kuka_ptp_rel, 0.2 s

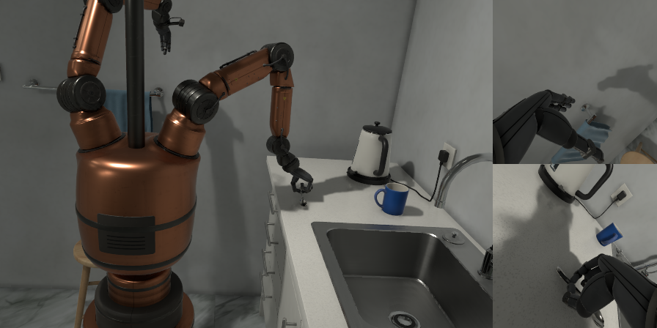R joints 48 43 -28 126 13 -38 22, 149 -567 929, 3 -1 -100, -7 -100 1, 0, tips 15 30 90, 16 44 92, 5 36 57, -8 35 51. L joints -40 34 -15 75 -32 51 38, 566 -13 1358, 0 0 -100, -100 0 0, 81, tips 13 10 103, 18 -89 104, 3 -89 105, -11 -90 102. Torso joints 288. Camera -1311 -255 1590, 93 -6 -35, -4 -100 7

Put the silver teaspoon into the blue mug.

R: PTP_REL {A1 1.96, A2 -5.07, A3 0.41, A4 0.80, A5 -2.28, A6 1.26, A7 1.85}
R: SET_thumb({thumb_x -0.2, thumb_y 1.1, thumb_z -0.3})
L: PTP_REL {A1 0.03, A2 0.06, A3 0.01, A4 -0.08, A5 0.02, A6 0.02, A7 -0.03}
